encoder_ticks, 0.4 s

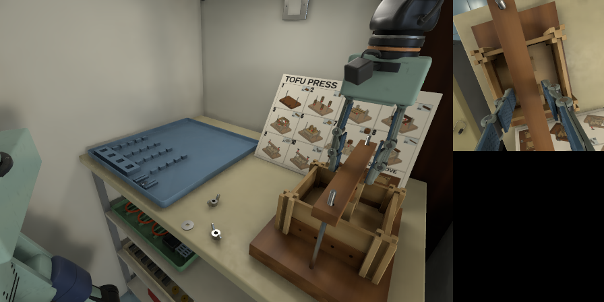R joints 12 46 -12 71 10 64 -46, 605 -198 178, 0 0 -100, -36 93 1, 48. Torso joints 405. Base. Camera 232 -384 382, 45 77 -46, 87 -49 2
2187,2575,1913,2857,2159,2774,1527,48,405,0,0,2048

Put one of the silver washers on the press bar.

2146,2472,1910,2970,2145,2768,1557,7,405,0,0,2048
